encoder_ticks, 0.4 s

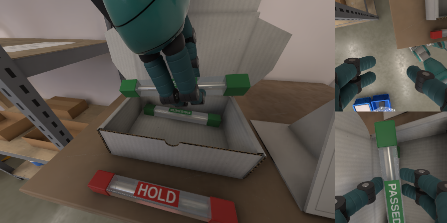R joints 132 26 -105 122 97 -89 -37, 346 -83 134, 29 -52 -80, -81 32 -50, 18, tips 0 -17 145, 12 18 146, -12 19 146. L joints 90 76 -46 132 -72 102 -45, 341 203 231, 0 0 -100, -57 -82 0, 39, tips 0 29 146, 12 -27 147, -12 -27 147. Torso joints 449. Base. Head -10 37. Camera 191 -15 203, 78 -14 -61, -18 -98 0
3548,2345,850,3436,3153,1031,1628,18,0,-17,145,12,18,146,-12,19,146,3069,2911,1530,3554,1234,3206,1539,39,0,29,146,12,-27,147,-12,-27,147,449,0,0,2048,1931,2474

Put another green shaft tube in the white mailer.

3538,2339,844,3432,3146,1036,1630,4,0,2,137,12,-1,138,-12,9,142,3066,2911,1529,3554,1232,3204,1538,40,0,29,146,12,-28,147,-12,-28,147,449,0,0,2048,1929,2473
